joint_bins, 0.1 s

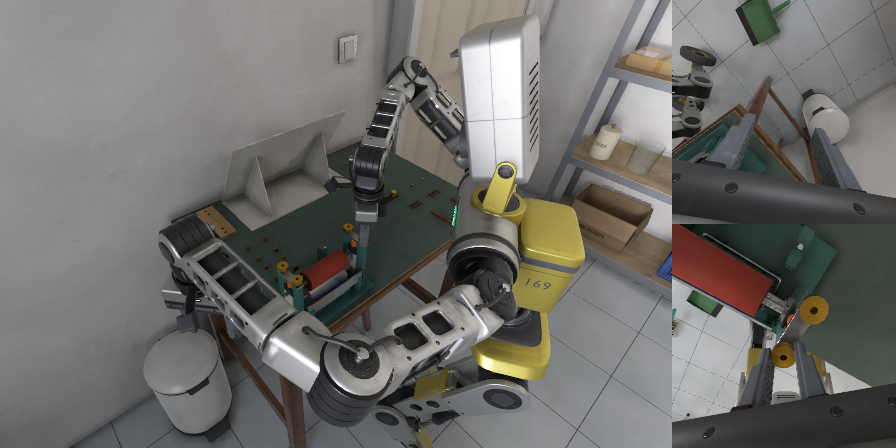R joints 128 12 -105 112 124 -73 76, 300 12 184, -1 -1 -100, 24 -97 0, 22. L joints 118 57 -105 80 -77 100 -56, 480 371 221, 1 0 -100, 98 20 1, 60. Torso joints 338. Base. Camera 158 683 805, 23 -72 -65, -95 -32 2

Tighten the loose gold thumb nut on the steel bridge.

136 126 120 128 136 135 164 38 128 128 128 128 128 128 128 140 128 128 128 128
